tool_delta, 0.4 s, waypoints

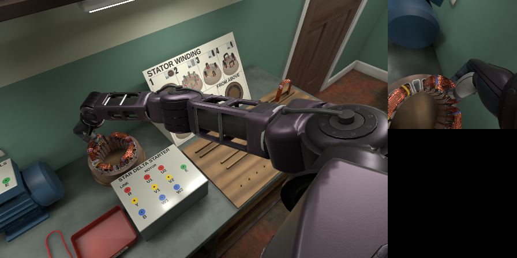R -365 573 471, 6 100 6, -96 4 27, 4, tips 12 25 105, 14 45 106, 6 37 58, -8 34 52, -18 34 47. Base. Camera 674, -3 74 67, 100 4 0

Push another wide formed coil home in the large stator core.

R500500500500500500499t500499500i500502501m500500500r500500500l500500500 B500500500
